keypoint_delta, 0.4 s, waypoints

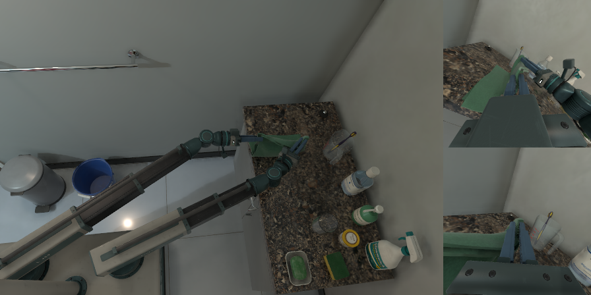R 439 1070 571, 64 10 76, 76 -24 -61, 8. L 246 1071 578, 99 10 10, 15 -63 -76, 6. Camera 2075, 7 90 44, 100 -7 0

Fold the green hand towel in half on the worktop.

R501499521502498499494498505 L500499523501489505499507499
